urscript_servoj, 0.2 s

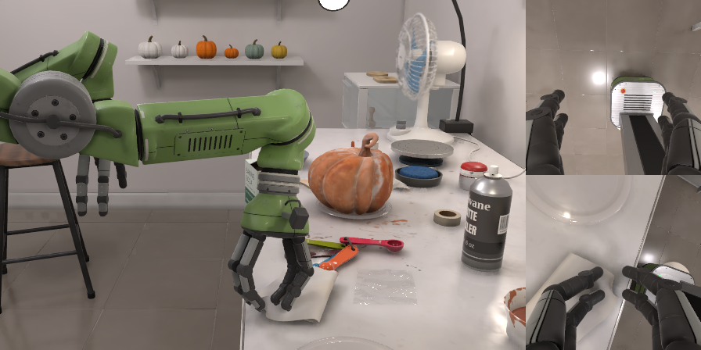R joints -19 50 13 28 120 127 -49, 633 -76 781, -9 -30 -95, -92 -33 19, 24, tips 18 -21 146, 18 20 146, -18 20 146, -18 -20 147. L joints 2 -61 84 94 69 -158 156, 329 209 835, 0 0 -100, 0 -100 0, 126, tips 18 74 147, 18 -74 147, -18 -74 147, -18 74 147. Torso joints 621. Camera 617 -775 1187, 1 95 -30, 100 -1 0
servoj([-0.3336, 0.8687, 0.2310, 0.4917, 2.0920, 2.2079, -0.8467]) # right
rq_move(206) # right
set_thumb([0.018, -0.021, 0.146]) # right
set_index([0.018, 0.020, 0.146]) # right
set_middle([-0.018, 0.020, 0.146]) # right
set_ring([-0.018, -0.020, 0.147]) # right
servoj([0.0421, -1.0598, 1.4583, 1.6387, 1.1970, -2.7548, 2.7249]) # left
rq_move(0) # left
set_thumb([0.018, 0.074, 0.147]) # left
set_index([0.018, -0.074, 0.147]) # left
set_middle([-0.018, -0.074, 0.147]) # left
set_ring([-0.018, 0.074, 0.147]) # left
set_torso([0.621])

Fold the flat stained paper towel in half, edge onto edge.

servoj([-0.3328, 0.6540, 0.3678, 0.7053, 2.0634, 2.2431, -0.8944]) # right
rq_move(219) # right
set_thumb([0.018, -0.017, 0.146]) # right
set_index([0.018, 0.016, 0.146]) # right
set_middle([-0.018, 0.016, 0.146]) # right
set_ring([-0.018, -0.015, 0.147]) # right
servoj([0.0425, -1.0561, 1.4552, 1.6402, 1.2023, -2.7606, 2.7300]) # left
